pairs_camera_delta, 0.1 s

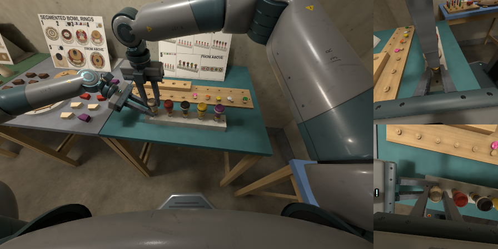R -146 -93 526, -1 60 80, 100 7 -4, 39. L -154 -60 571, 84 41 36, -13 80 -59, 26. Base. Camera 470, 0 -60 -80

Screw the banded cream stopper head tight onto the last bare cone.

R: position x=+0 y=+3 z=+3 rotation rx=-0.1 ry=+0.3 rz=+0.3 grip=-39 | L: position x=+0 y=+0 z=+1 rotation rx=+0.0 ry=-0.4 rz=-0.4 grip=-10 | base forward=+0 left=+0 turn_left=+0.0
